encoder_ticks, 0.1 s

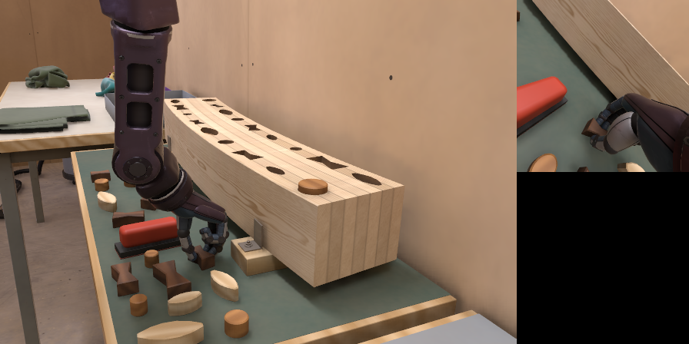R joints 38 76 -120 96 -46 -38 149, 248 -411 781, -1 1 -100, 98 -19 -1, 15, tips 13 25 105, 20 53 105, 5 53 105, -8 34 55, -18 33 50. Torso joints 791. Base. Camera -178 -921 1126, 70 64 -31, 68 -73 1
2483,2912,678,3136,1529,1614,3744,15,13,25,105,20,53,105,5,53,105,-8,34,55,-18,33,50,791,0,0,2048

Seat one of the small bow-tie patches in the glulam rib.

2482,2910,678,3135,1529,1613,3744,3,13,29,105,20,49,105,5,49,105,-8,34,56,-18,33,51,791,0,0,2048
